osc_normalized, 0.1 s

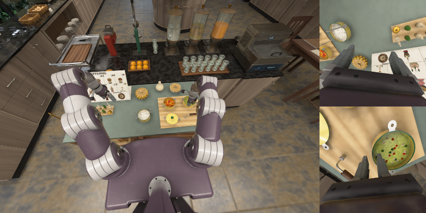R 516 -333 87, -1 0 -100, 91 -42 -1, 25. L 524 340 255, 0 -18 -98, 46 87 -16, 94. Base. Camera 12 -6 940, 51 -5 -86, -10 -100 0

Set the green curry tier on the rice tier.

[0.005, 0.003, -0.040, 0.000, 0.000, 0.000, 0.33, 0.000, 0.000, 0.000, 0.000, 0.000, 0.000, -1.00, 0.000, 0.000, 0.000]
